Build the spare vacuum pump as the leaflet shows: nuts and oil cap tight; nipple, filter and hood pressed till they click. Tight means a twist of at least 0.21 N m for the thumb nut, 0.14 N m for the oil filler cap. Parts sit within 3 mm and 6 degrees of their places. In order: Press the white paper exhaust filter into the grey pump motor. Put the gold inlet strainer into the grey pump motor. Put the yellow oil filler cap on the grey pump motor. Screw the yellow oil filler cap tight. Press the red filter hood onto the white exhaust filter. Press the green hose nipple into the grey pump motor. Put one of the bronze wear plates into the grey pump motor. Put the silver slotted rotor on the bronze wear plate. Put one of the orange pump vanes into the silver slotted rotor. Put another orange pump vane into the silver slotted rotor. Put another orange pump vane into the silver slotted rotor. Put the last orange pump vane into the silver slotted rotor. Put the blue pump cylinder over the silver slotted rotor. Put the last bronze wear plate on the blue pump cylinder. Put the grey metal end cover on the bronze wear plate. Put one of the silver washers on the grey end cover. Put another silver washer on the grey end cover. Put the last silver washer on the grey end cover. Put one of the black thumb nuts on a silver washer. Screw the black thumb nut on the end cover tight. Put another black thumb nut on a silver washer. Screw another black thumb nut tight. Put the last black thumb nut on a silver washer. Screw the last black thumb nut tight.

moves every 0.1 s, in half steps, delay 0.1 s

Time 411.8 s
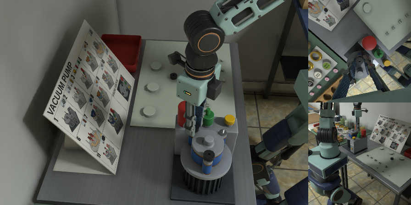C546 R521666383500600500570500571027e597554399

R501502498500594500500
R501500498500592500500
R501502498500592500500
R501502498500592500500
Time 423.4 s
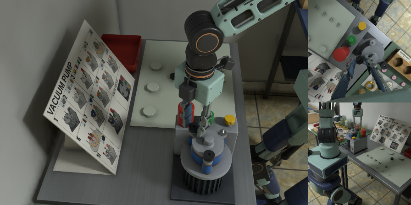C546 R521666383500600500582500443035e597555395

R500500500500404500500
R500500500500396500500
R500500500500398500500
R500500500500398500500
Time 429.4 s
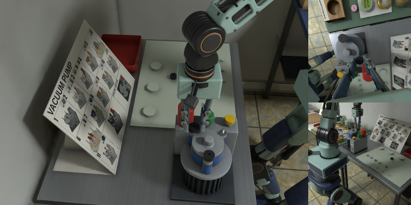C546 R521666382500600501400500507027e593554409

R500500500500530500500
R500500500500530500500
R500500500500530500500
R500500500500530500500
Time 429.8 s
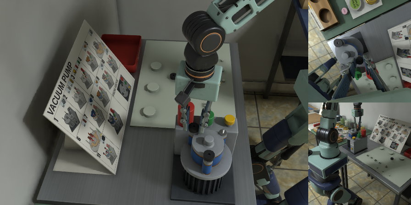C546 R521666382500600500404500527027e593554409

R500500500500528500500
R500500500500516500500
hold
hold
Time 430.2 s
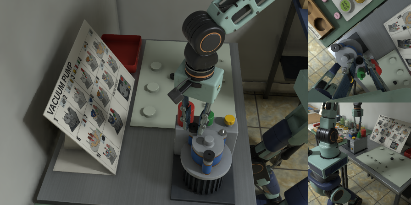C546 R521666382500600500411500545027e594554408

R500500500500508500500
R500500500500536500500
R500500500500564500500
R500500500500574500500
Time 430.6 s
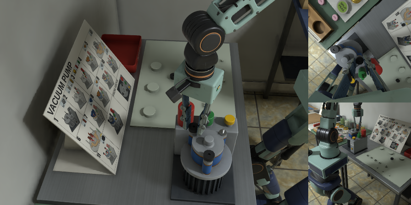C546 R521666382500600500420500561027e594554407

R500500500500576500500
R500500500500576500500
R500500500500576500500
R500500500500578500500
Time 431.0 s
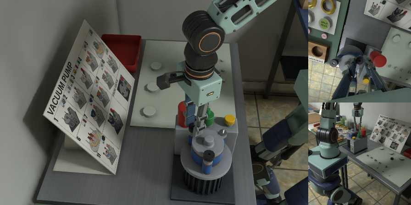C546 R520666382500600500466500594027e594554405

R500500500500576500500
R500500500500576500500
R500500500500576500500
R500500500500576500500
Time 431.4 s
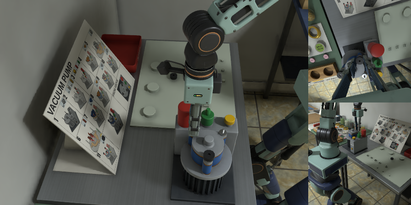C546 R520666383500600499524501597027e595554404

R500500500500576500500
R500500500500576500500
R500500500500576500500
R500500500501576498500
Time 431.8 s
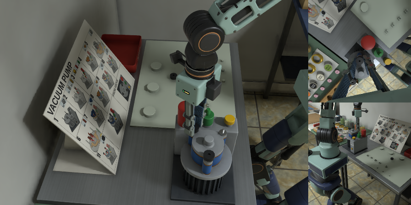C546 R520666383500600499573501568027e596554402

R501500498501578498500
R503500500500576500500
R503500500500576500500
R500500500500576500500
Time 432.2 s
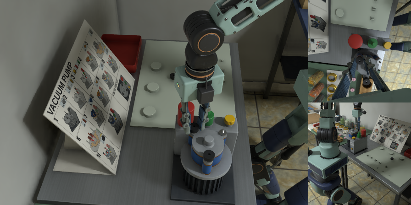C546 R521666383500600500597500523027e596554400

R500500500500578500500
R500500500500578500500
R500500500500576500500
R500500500500576500500
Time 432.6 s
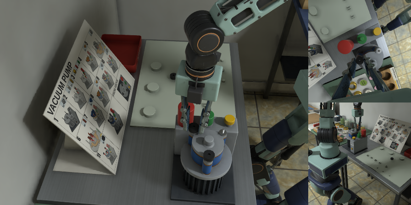C546 R521666383500600500592500460027e597555397

R500500500500574500500
R500500500500554500500
R500500500500536500500
R500500500500528500500
